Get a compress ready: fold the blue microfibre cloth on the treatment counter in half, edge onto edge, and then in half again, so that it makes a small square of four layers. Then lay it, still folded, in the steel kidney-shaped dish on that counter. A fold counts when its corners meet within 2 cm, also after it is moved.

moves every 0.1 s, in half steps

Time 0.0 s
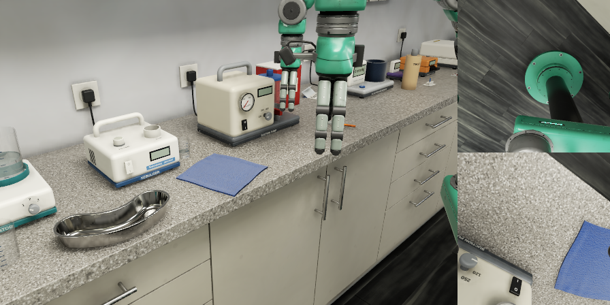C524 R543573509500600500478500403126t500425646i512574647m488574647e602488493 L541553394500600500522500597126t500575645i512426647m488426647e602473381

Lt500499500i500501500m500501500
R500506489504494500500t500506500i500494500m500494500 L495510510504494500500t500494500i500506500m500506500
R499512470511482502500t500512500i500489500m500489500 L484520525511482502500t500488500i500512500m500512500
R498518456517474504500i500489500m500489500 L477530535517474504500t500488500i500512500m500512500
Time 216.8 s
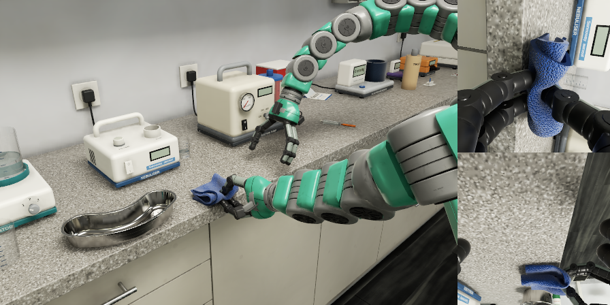C524 R527604484462586467565499424110t500436645i512563647m488563646e610518521 L498612439436541564471409529003t500513646i512493647m488493648e561542349

L490452506475498473500
L489454511474498471500
L485446512473498474500
L486446514473500474500
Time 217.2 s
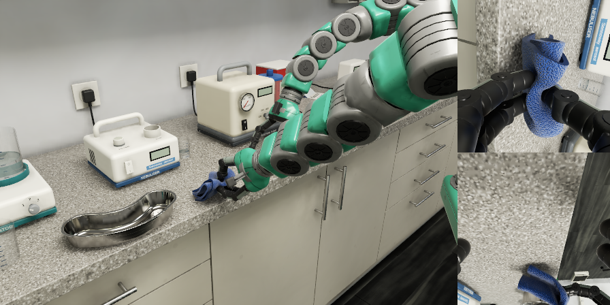C524 R527604484462586467565499424110t500436645i512563647m488563646e610518521 L496603440445564554455423545003t500513646i512493647m488493648e565515368

L484444513474500471500
L478442511475500473500
L470440501477502479500
L460438490480502482500
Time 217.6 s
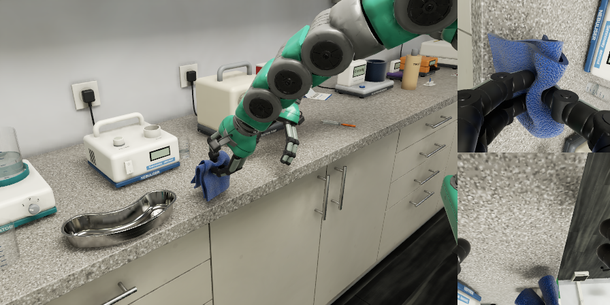C524 R527604484462586467565500424110t500436645i512563647m488563646e610518521 L492591442459581542443441557003t500512645i512493647m488492648e566501385

L452444476483504483500
L445450468483504485500
L438462457490506491500
L434478451494506496500
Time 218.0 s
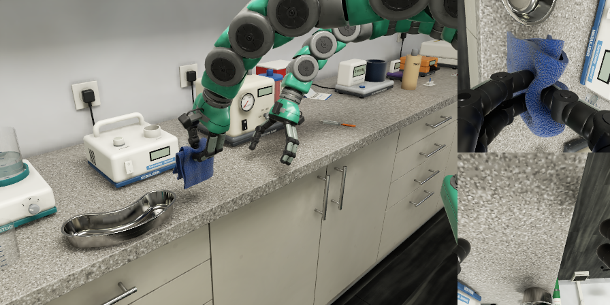C524 R527604484462586467565500424110t500436645i512563647m488563646e610518521 L481580436469589534439454565003t500512645i512492647m488492648e558499388

L429490444497506499500
L429500444497506499500
L426502443498506501500
L428500442498506501500
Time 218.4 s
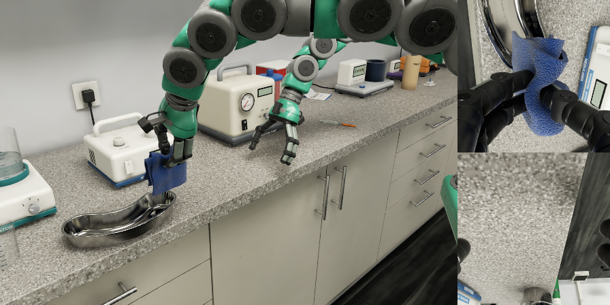C524 R527604484462586467565500424110t500436645i512563647m488563646e610518521 L466579424472590534442455568003t500512645i512492647m488492648e546505384

L429504444498506501500e442554494
L429500444500504500500e441556497
L441502452500504500500e445548496
L454502464498504501500e455540496
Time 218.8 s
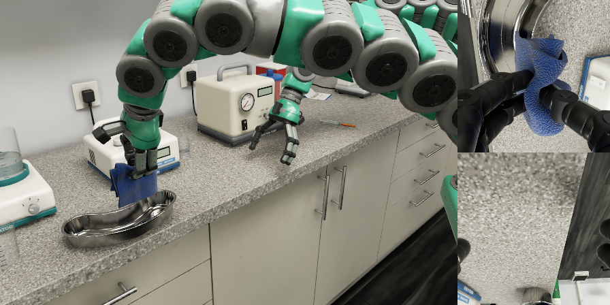C524 R527604484462586467565500424110t500436645i512563647m488563646e610518521 L452579412474590535444456570003t500512645i512492647m488492648e534516383

L476502482
hold
hold
hold
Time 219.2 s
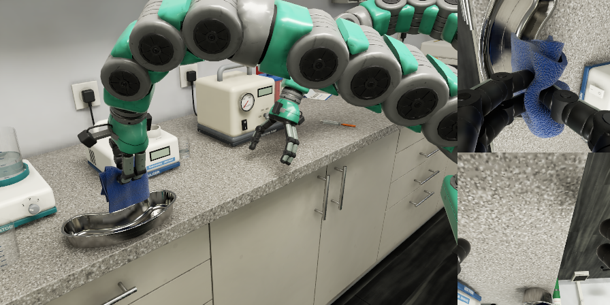C524 R527604484462586467565499424110t500436645i512563647m488563646e610518521 L449579410474590535445456571003t500512645i512492647m488492648e531519383

hold
L500500500
hold
hold
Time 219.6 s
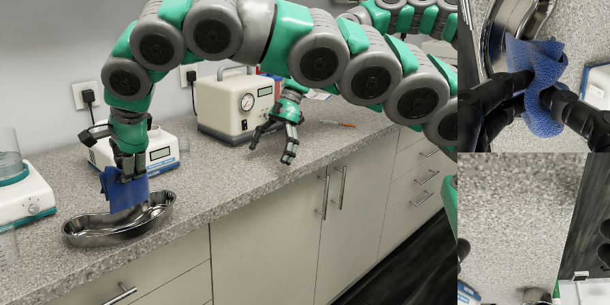C524 R527604484462586467565499424110t500436645i512563647m488563646e610518521 L449579410474590535445456571003t500512645i512492647m488492648e531519383

hold
hold
hold
hold
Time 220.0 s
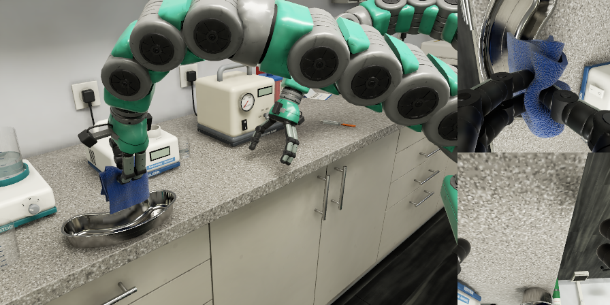C524 R527604484462586467565499424110t500436645i512563647m488563646e610518521 L449579410474590535445456571003t500512645i512492647m488492648e531519383

hold
hold
hold
L501506497508500505500
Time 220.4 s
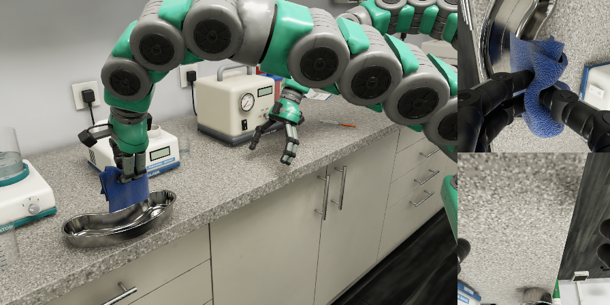C524 R527604484462586467565499424110t500436645i512563647m488563646e610518521 L449579410474590535445456571003t500512645i512492647m488492648e531519383

L503514497516502513500
L504518494519500516500
L504518494521500515500
L504516494521500515500
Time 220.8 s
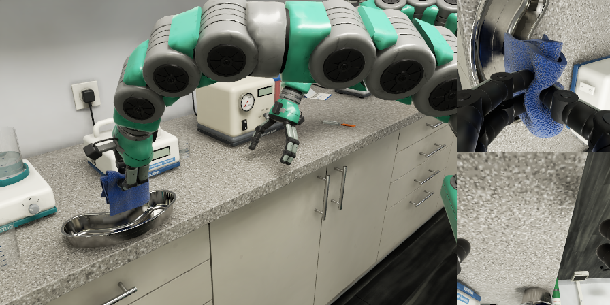C524 R527604484462586467565499424110t500436645i512563647m488563646e610518521 L450582410466582546450443565003t500512645i512492647m488493648e536517373

L504518494521500515500
L505518496519500516500
L504516494519500516500
L505520496521500515500
